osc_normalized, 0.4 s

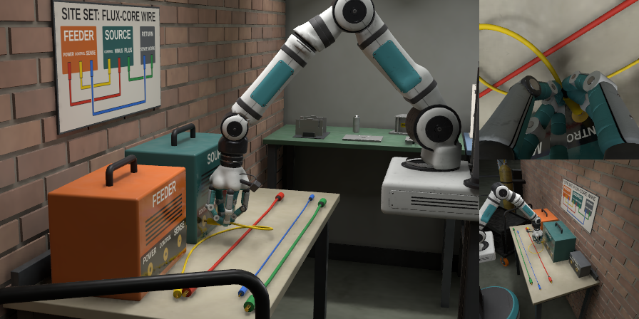R 568 134 857, 9 -1 -100, 99 7 9, 9, tips 0 -9 145, 17 -3 145, 16 7 141, -8 9 152, -2 0 148. Base. Camera 58 1760 1359, 27 -94 -20, -96 -28 1

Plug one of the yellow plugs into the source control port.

[0.049, 0.002, 0.006, 0.000, 0.000, 0.000, 0.70, 0.000, 0.000, 0.000, 0.000, 0.000, 0.000, 0.000, 0.000, 0.000, 0.000, 0.000, 0.000, 0.000, 0.000, 0.000, 0.000, 0.000, 0.000]
